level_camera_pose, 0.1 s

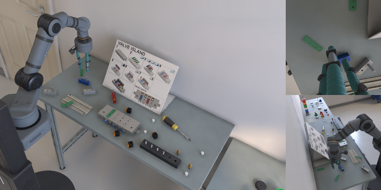R -272 1135 1396, 0 100 -1, 100 0 3, 42. Base. Camera 2087, 5 69 72, 100 -7 0
R432784599500600499600500503042 B500500500

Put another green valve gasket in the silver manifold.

R426788609500600499599500510042
